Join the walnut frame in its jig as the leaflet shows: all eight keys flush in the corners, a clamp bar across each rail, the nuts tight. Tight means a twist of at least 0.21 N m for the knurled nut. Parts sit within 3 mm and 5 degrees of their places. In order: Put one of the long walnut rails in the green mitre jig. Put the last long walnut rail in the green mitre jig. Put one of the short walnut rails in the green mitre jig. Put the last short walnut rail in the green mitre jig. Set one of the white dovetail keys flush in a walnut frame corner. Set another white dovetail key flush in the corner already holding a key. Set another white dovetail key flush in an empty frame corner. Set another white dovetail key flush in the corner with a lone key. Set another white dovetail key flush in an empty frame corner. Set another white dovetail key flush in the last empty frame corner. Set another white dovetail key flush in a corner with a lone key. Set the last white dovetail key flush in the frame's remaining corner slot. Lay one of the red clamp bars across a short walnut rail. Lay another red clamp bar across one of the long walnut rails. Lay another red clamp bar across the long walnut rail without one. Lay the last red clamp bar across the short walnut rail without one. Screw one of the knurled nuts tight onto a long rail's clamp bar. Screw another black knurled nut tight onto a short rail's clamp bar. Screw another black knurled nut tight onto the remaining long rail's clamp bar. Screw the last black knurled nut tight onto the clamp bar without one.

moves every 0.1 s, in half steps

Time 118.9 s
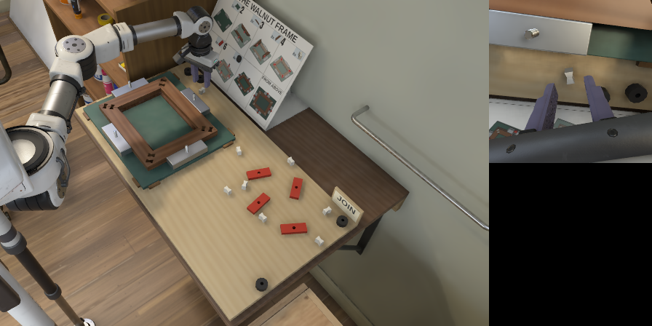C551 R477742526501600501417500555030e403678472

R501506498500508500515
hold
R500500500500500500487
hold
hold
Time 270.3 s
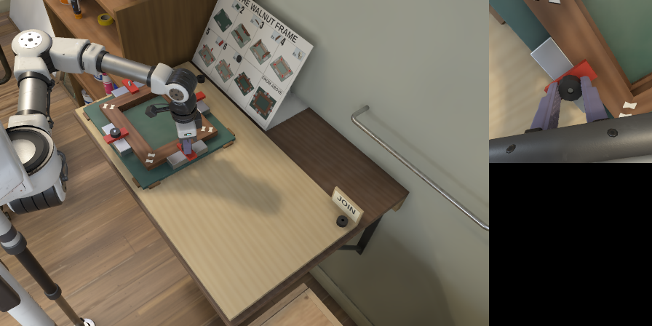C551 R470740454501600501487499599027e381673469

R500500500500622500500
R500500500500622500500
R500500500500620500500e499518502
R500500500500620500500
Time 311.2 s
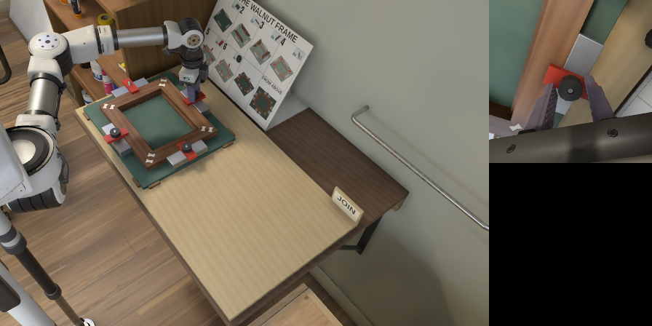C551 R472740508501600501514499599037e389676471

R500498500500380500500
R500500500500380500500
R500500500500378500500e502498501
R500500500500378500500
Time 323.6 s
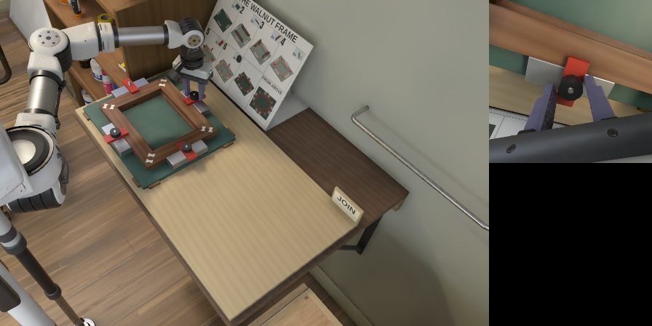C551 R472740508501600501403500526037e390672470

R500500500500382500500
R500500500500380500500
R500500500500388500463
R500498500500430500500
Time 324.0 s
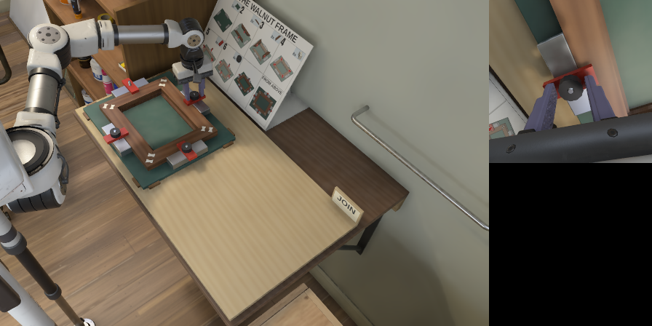C551 R472740508501600501415501448037e390669470

R500500500500474500500
hold
hold
R500500500500500500500
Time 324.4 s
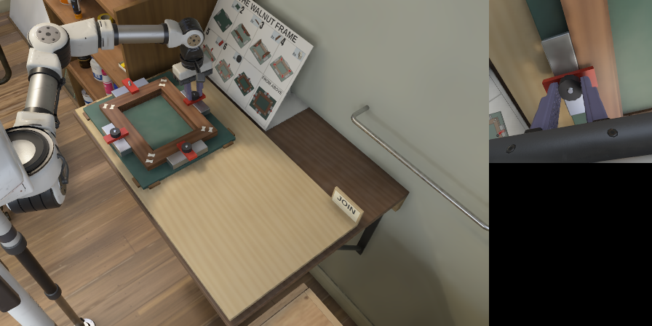C551 R472740508501600501417501444027e390669470

R500500500500508500500
R500500500500546500500
R500500500500588500500
R500500500500608500500
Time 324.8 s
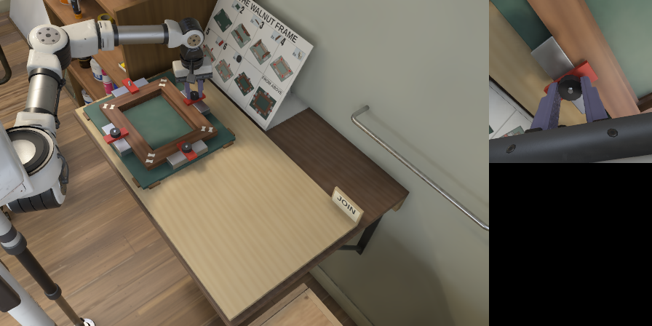C551 R472740508501600501402501483027e390670470

R500502500500612500500
R500502500500614500500
R500502500500614500500
R500502500500614500500
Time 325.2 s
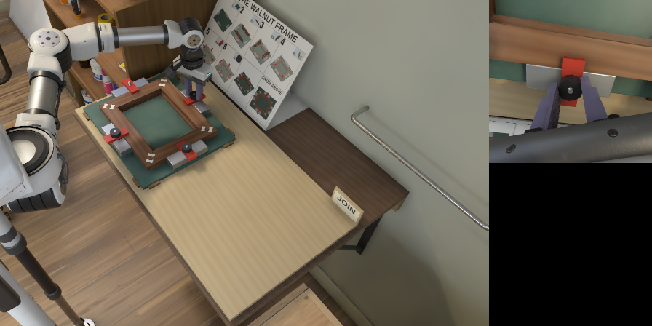C551 R472740508501600501420500560027e389673470

R500502500500614500500
R500502500500616500500
R500502500500614500500
R500502500500614500500
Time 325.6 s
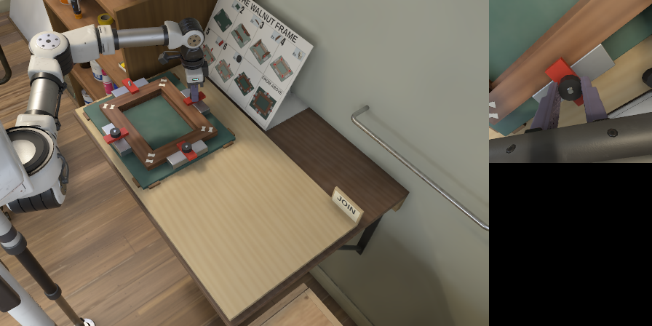C551 R472740508500600501490499599027e389675471

R500502500500614500500
R500502500500614500500
R500502500500614500500
R500502500500614500500
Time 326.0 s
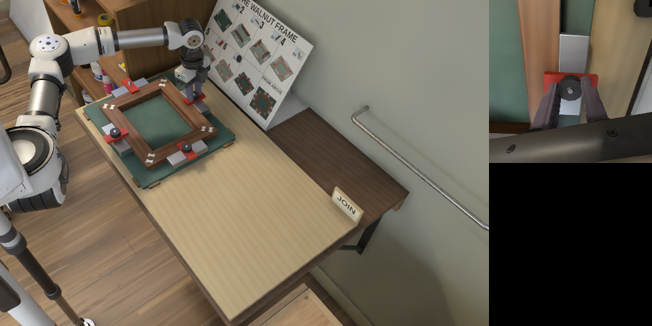C551 R472740508500600501566499575027e389677471

R500502500500614500500
R500502500500614500500
R500502500500614500500
R500502500500614500500
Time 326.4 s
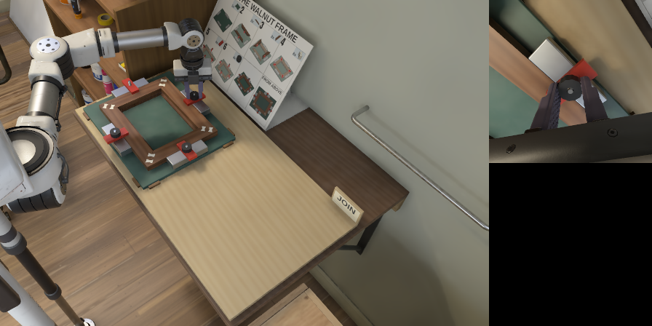C551 R472740508501600501600499502027e388679471

R502502501500608500500
R502500501500570500500
R502500501500528500500
hold
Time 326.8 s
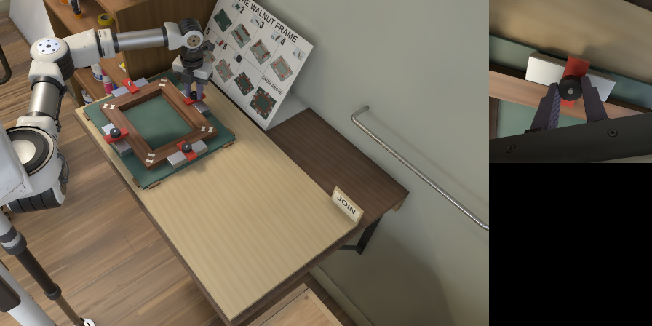C551 R472740508501600501593500464027e388680471

R500500500500504500500
R500500500500504500516
hold
hold
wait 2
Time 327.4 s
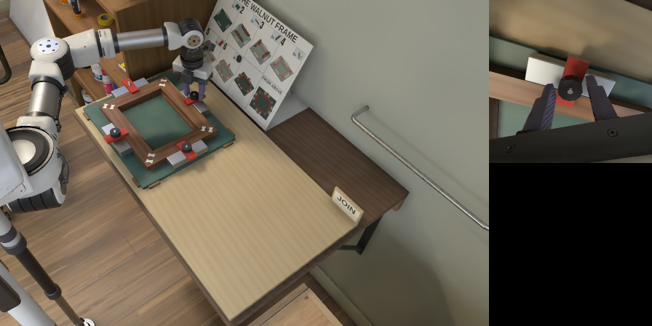C551 R472740508501600501593500463043e389680471

hold
R500498500
R500486500
R501474504500496500500
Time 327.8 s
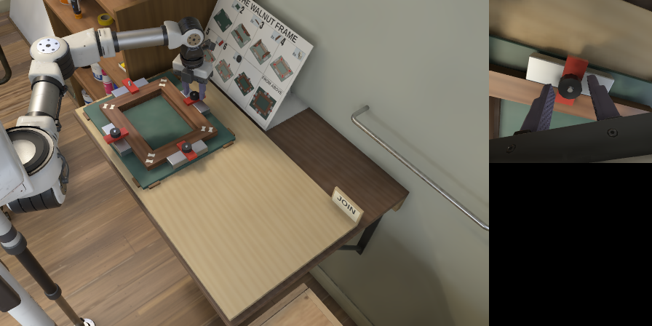C551 R472738508501600501593500462043e389679471

R501474523500476500500
R504482549500452500500
R506492575500428500500
R507498592500410500500
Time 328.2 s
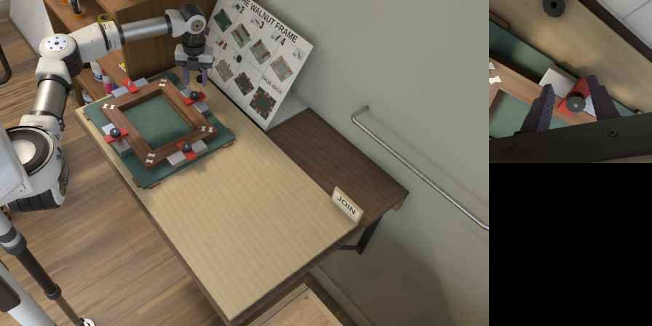C551 R473735520501600501600499501043e394677472

R507504599500402500500
R506512598500404500500
R505526581502420501500
R505536560502440501500
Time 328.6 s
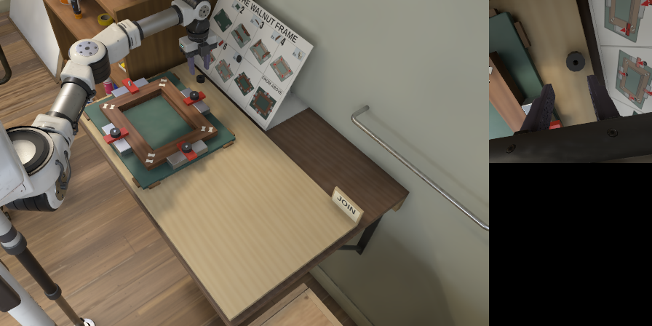C551 R475738538500600500580500559043e411680472

R502536534502466501500
R502528515502486501500
R501516504
hold
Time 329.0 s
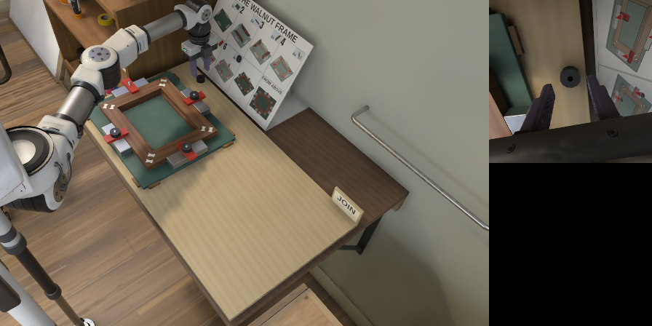C551 R475743541500600500574500568043e418684471

hold
R500496500500480500500
R500496500501462498500
R500512500502462499500
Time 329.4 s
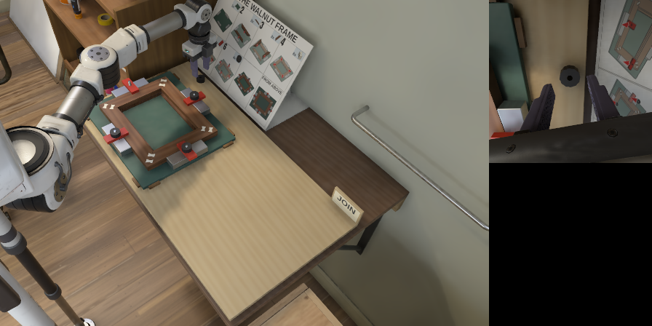C551 R475743541501600501561499579043e417684471

R498530499502472501500
R498536499500484500500
R500532500
R500524500
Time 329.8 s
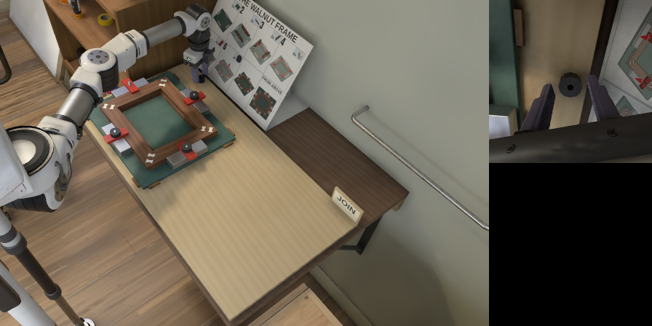C551 R475750541501600501553498585043e416686471

R500516500500502500476
hold
hold
R500500500
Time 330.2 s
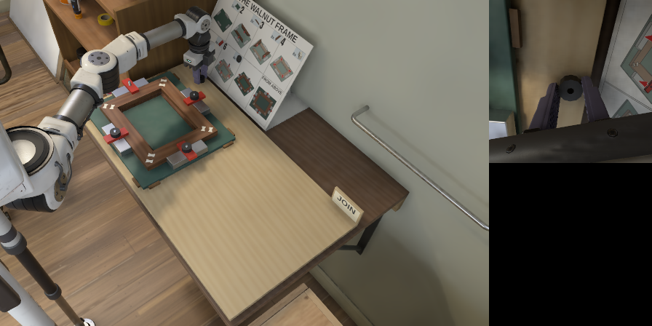C551 R475751541501600501554498584029e416688471

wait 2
R500496500
R500476500
R500456500
R500454500
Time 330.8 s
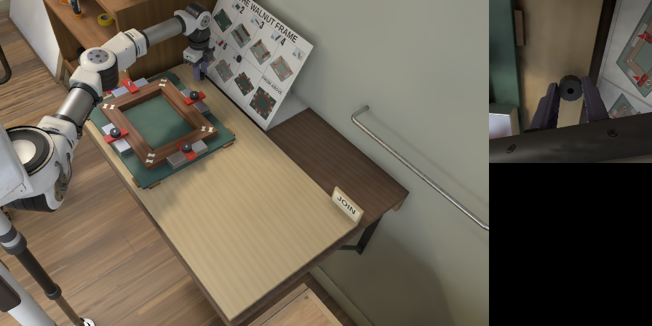C551 R475746541501600502554498584029e416685471

R500468500
R502482501
hold
hold
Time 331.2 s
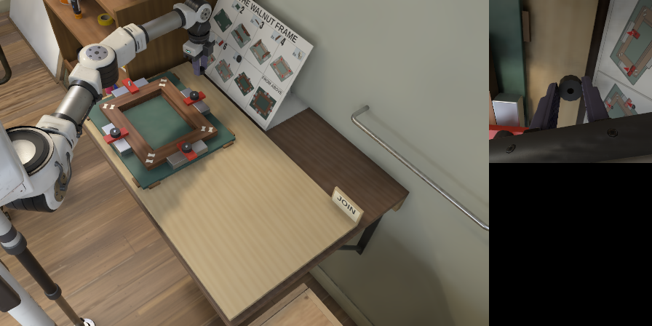C551 R475742541501600501554498584029e416683471

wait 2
R492482498500494500500
R480464492500482500500
R451454481500458500500
R421456470498432499500
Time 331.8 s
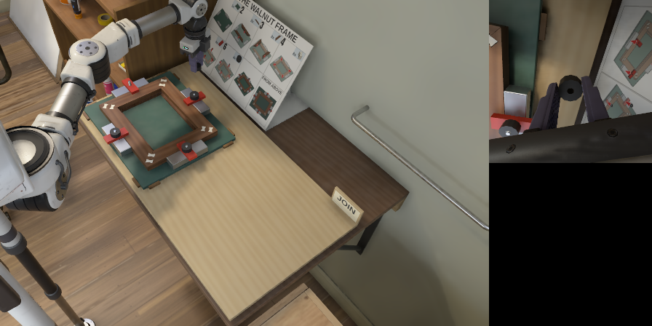C551 R470736539501600502541498591029e408679472

R398468463498414499500
R390480458498406499500
R388492455498404499500e373488478
R390498456498404499500e383490471
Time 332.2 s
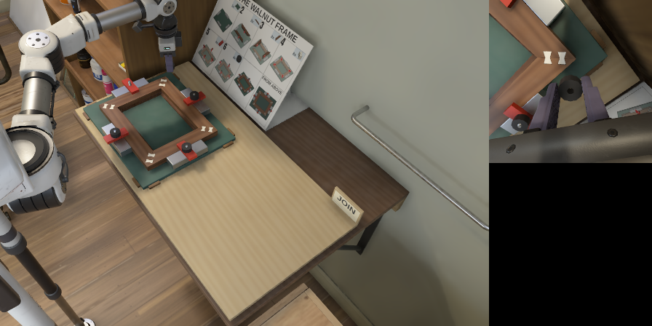C551 R448731532501600502477498597029e381674469

R390502456498404499500
R392502456498406499500
R405504462498418499500
R423510470498434499500
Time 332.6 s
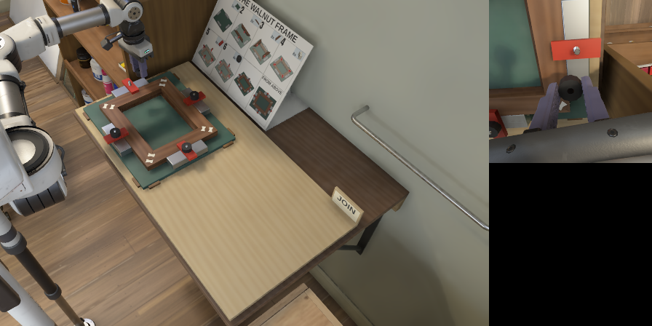C551 R426732523501600502423499563029e359671461

R451518481498458499500
R474520490498478499500
R490520497499490502500
R498520499
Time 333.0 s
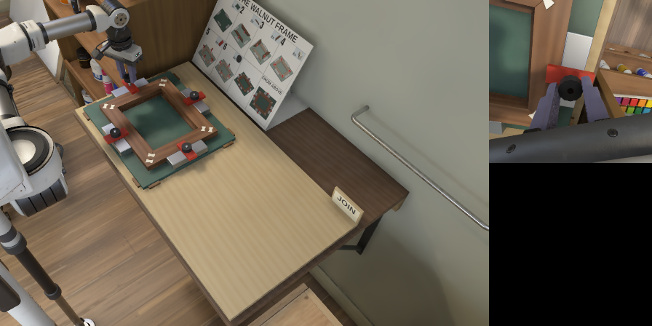C551 R419736521500600501411500545029e353671457

R501520498500500500500
R500518500
R500512500
hold
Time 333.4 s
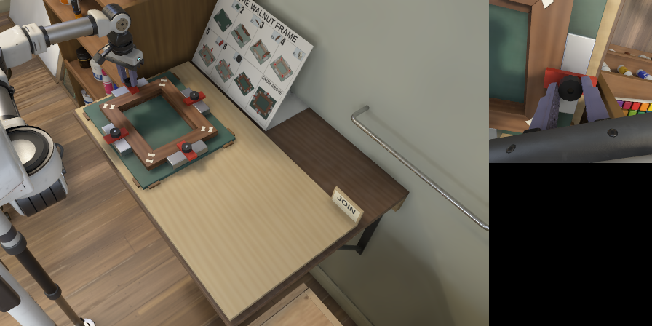C551 R419739521500600501411500545029e354673458

hold
R500502500500544500500
R498502499500588500500
R498502499500608500500
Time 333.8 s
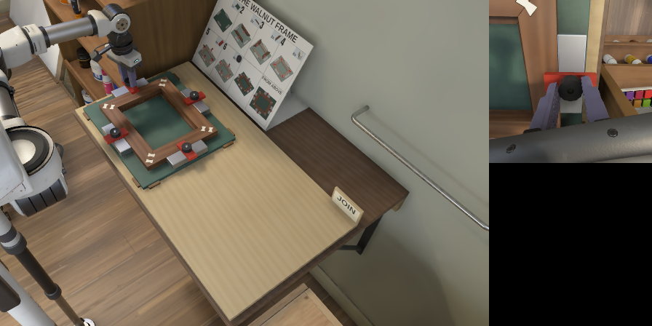C551 R419739521500600501428500569029e353674458

R500502500500610500500
R500502500500610500500
R500502500500610500500
R500502500500610500500
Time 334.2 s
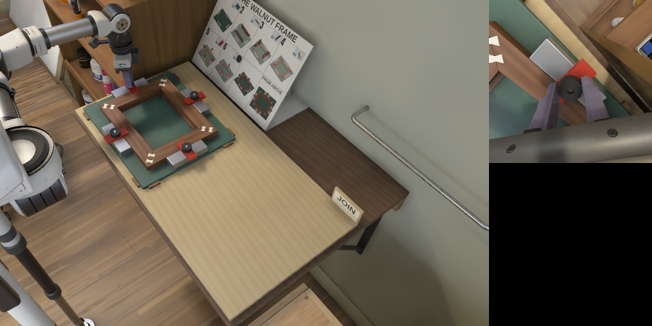C551 R419739521500600501498499600029e353676458

R500502500500610500500
R500502500500610500500
R500502500500608500500
R500502500500608500500
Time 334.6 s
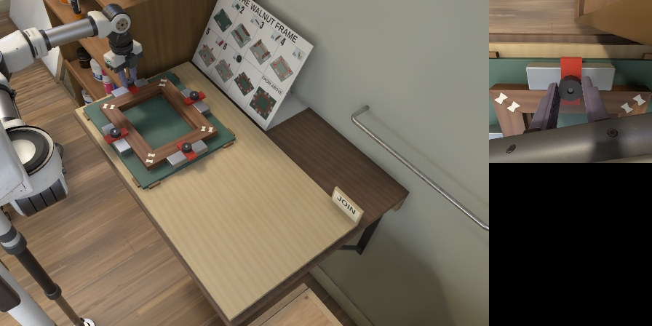C551 R419739521500600501569499572029e353678458

R500502500500610500500
R500502500500610500500
R500502500500610500500
R500502500500610500500
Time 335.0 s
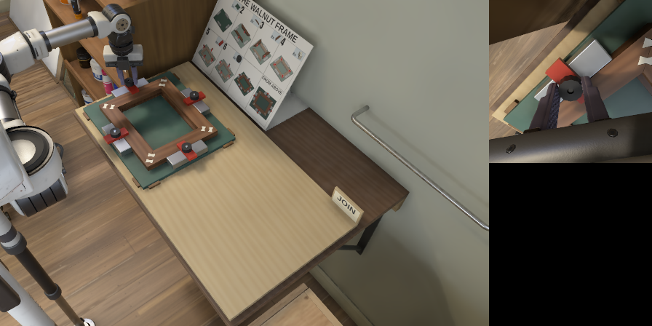C551 R419739521500600501600500501029e353679458

R500502500500602500515
R500502500500564500508
R500502500500524500500
R500502500500504500500
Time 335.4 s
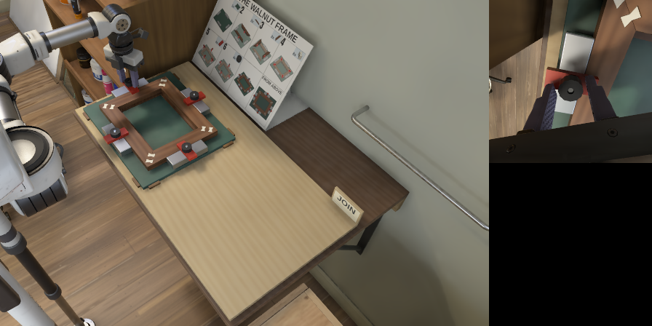C551 R419739521500600501589500454044e353680458

R500500500500494500500
R500498500500456500500
R500498500500416500500
R500500500500396500500
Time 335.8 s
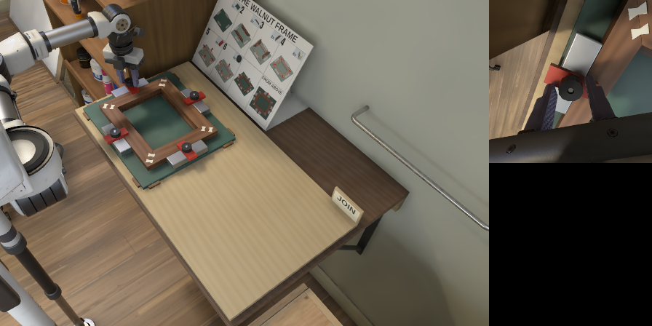C551 R419739521500600501598500483037e353679458

R500500500500392500500
R500500500500390500500e500500500
R500500500500390500500
R500500500500392500500
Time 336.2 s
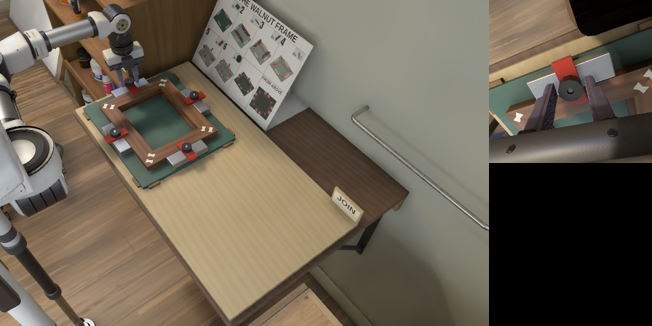C551 R419739521500600501582499558037e353679458

R500500500500392500500
R500500500500392500500
R500500500500392500500
R500500500500392500500
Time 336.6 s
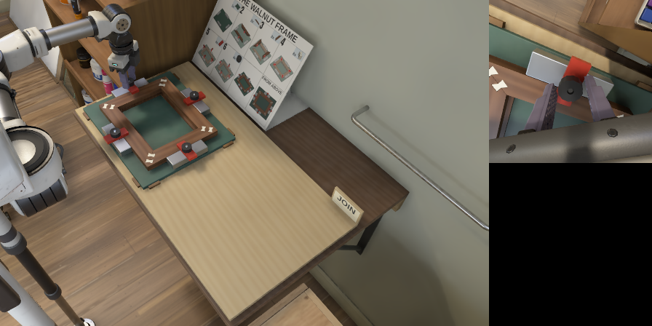C551 R419739521500600501518499598037e353676458

R500500500500392500500
R500500500500392500500
R500500500500392500500
R500500500500390500500
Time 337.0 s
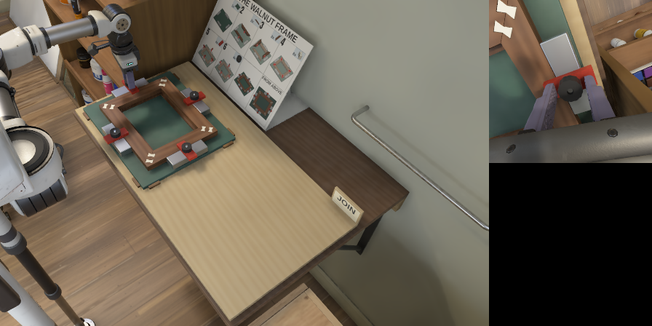C551 R419739521500600500443500582037e354674458

R500500500500398500463
R500500500500436500500
R500500500502476501500
hold
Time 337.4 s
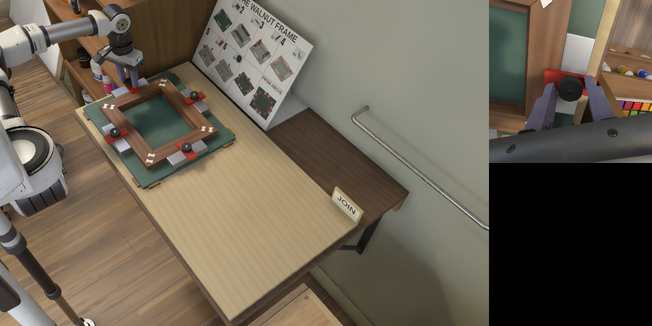C551 R419739521500600501411500546036e354672458

R500500500500500500500
hold
R500500500500506500500
R500500500500544500500
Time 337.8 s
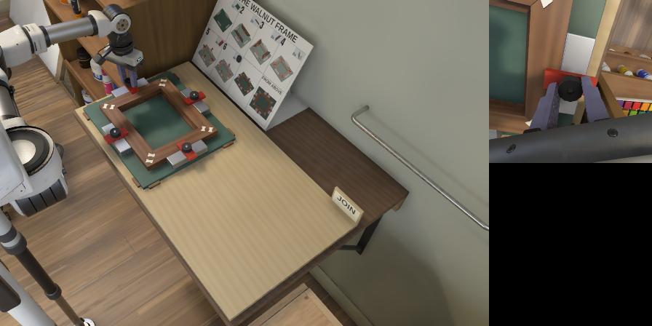C551 R419739521500600501412500547029e354672458

R500500500500584500500
R500500500500604500500
R500500500500608500500
R500500500500608500500
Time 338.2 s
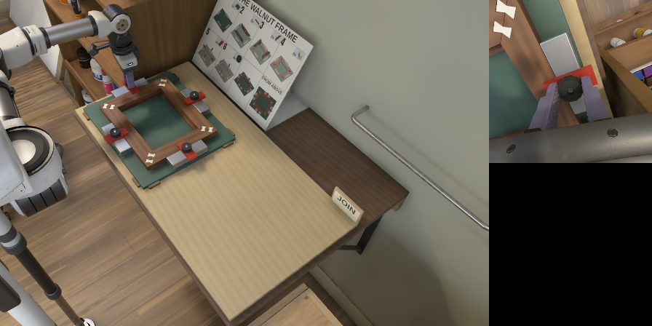C551 R419739521500600501461499592029e353674458

R500500500500608500500
R500500500500608500500
R500500500500610500500
R500500500500610500500
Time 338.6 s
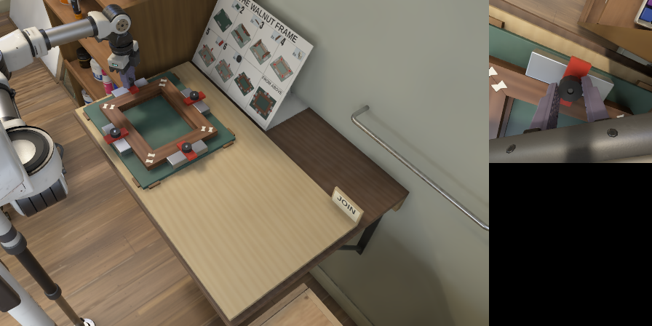C551 R419739521500600501537499593029e353676458

R500500500500608500500
R500500500500608500500
R500500500500608500500
R500500500500608500500
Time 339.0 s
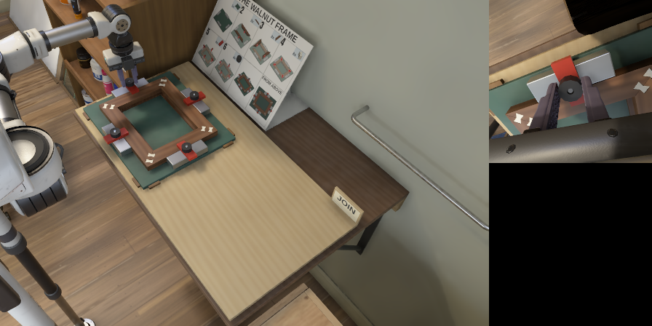C551 R419739521500600501592499540029e353678458

R500500500500610500500
R500500500500610500500
R500500500500602500515
R500500500500564500508
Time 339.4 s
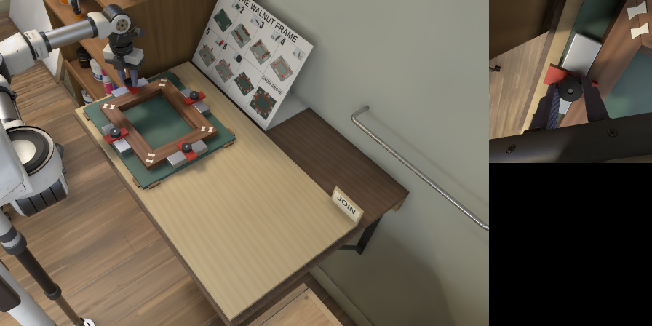C551 R419740521500600501593500464029e353680458

R500500500500524500500
R500500500500504500500
hold
hold
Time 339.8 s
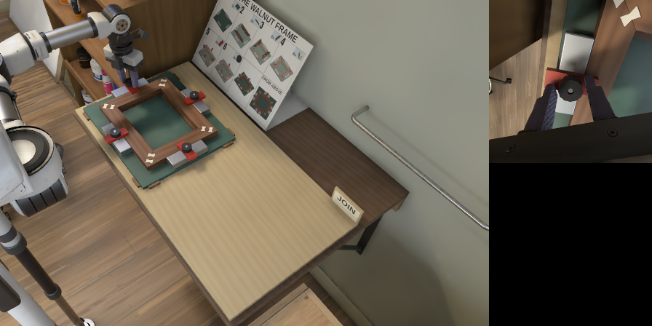C551 R419740521500600501589500454037e353680458

R500500500500492500500
R500500500500456500500
R500500500500418500500e500500500
R500500500500396500500
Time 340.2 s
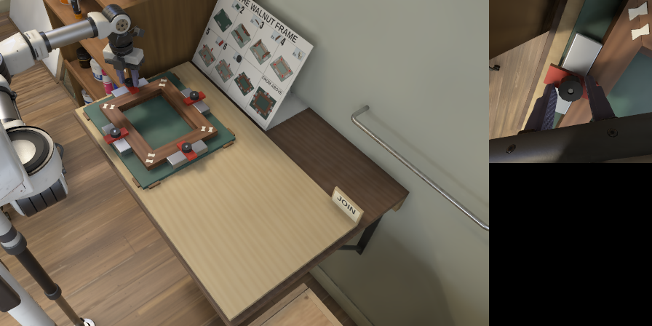C551 R419739521500600501598500483037e353680458

R500500500500392500500
R500500500500392500500
R500500500500392500500
R500500500500390500500
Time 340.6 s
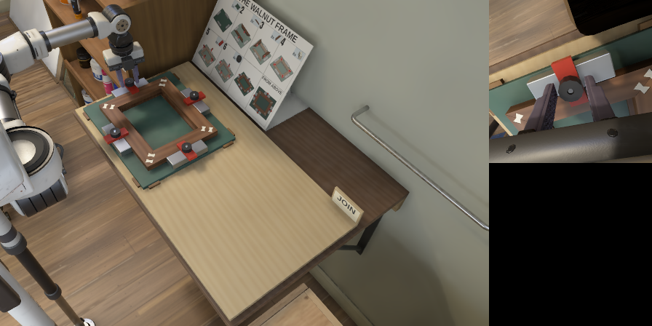C551 R419740521500600501582499557037e353678458

R500498500500390500500
R500500500500392500500
R500500500500392500500e500498500
R500500500500392500500
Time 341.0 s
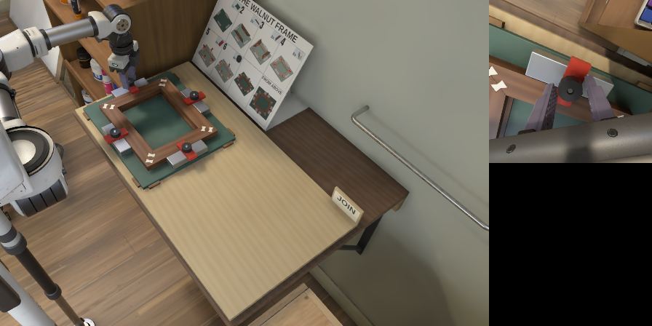C551 R419739521500600501517499598037e353676458

R500500500500392500500
R500500500500392500500
R500500500500392500500
R500500500500392500500
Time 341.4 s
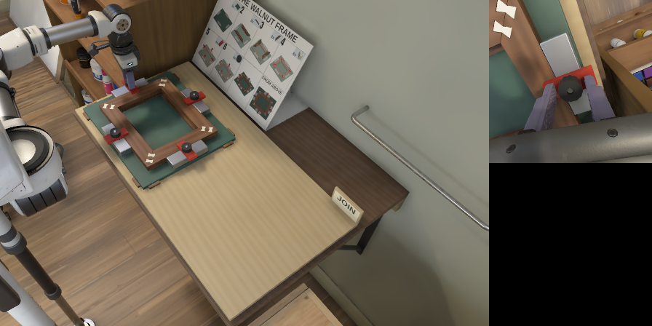C551 R419739521500600501443499582037e353675458

R500500500500398500463
R500500500500434500500
hold
hold
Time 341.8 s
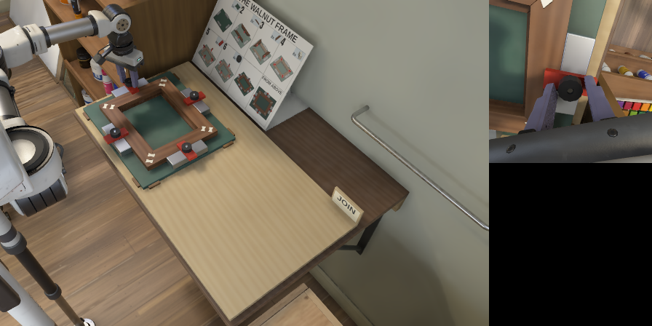C551 R419740521500600500411500546030e354673458

R500500500500500500500
hold
hold
hold
R498500499500544500500
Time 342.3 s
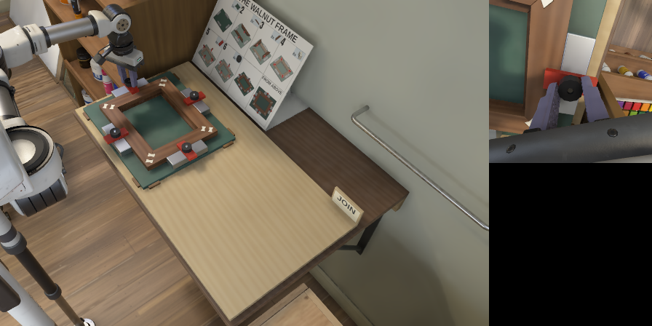C551 R419740521500600500412500548029e354673458

R498500499500588500500
R500500500500606500500
R500500500500608500500
R500500500500608500500
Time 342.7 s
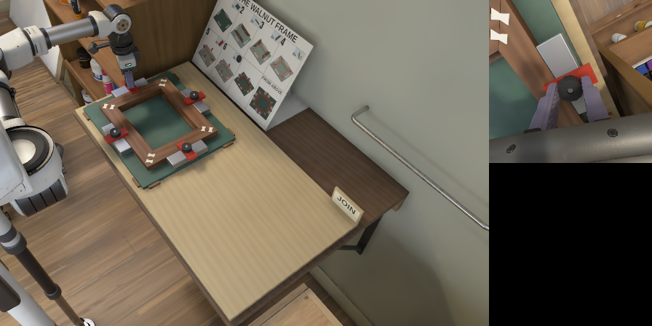C551 R419740521500600501470499595029e353675458

R498500499500608500500
R498500499500608500500
R498500499500610500500
R500500500500610500500
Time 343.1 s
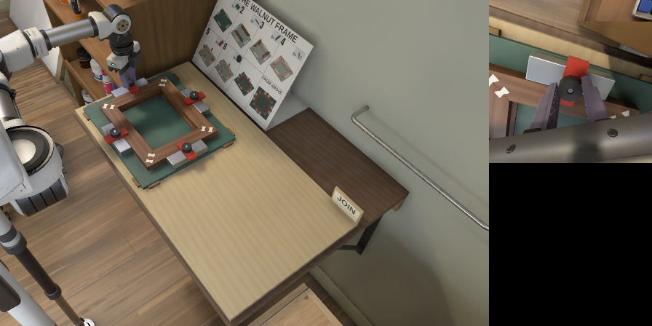C551 R419740521500600501546499589029e353677458

R500500500500608500500
R500500500500608500500
R500500500500608500500
R500500500500608500500
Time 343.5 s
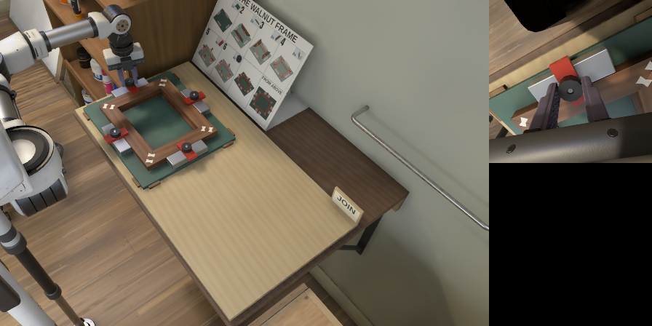C551 R419740521500600501595500531029e353678458

R500500500500610500500
R500500500500610500500
R500500500500602500515
R500500500500564500508
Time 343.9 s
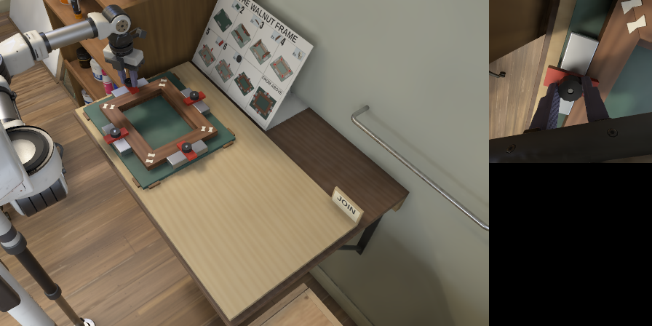C551 R419740521500600502591500458029e352680458

R500500500500524500500
R500500500500504500500
hold
hold
